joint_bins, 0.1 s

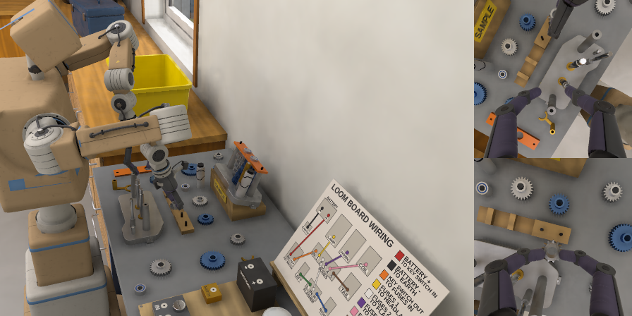R joints 105 15 -121 119 -60 -18 -92, 373 -143 962, 30 6 -95, 21 -98 0, 19, tips 0 -20 130, 0 16 131. L joints 113 0 -108 120 -56 -4 -119, 296 3 1030, 16 -24 -96, -85 -53 -1, 38, tips 0 28 146, 0 -27 146. Torso joints 587. Base. Camera 51 -1301 1865, 36 78 -51, 92 -38 7

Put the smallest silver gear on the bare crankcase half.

130 127 130 132 129 130 119 9 128 128 128 128 128 128 130 139 126 124 127 134 119 77 128 128 128 128 128 128 128 128 128 128
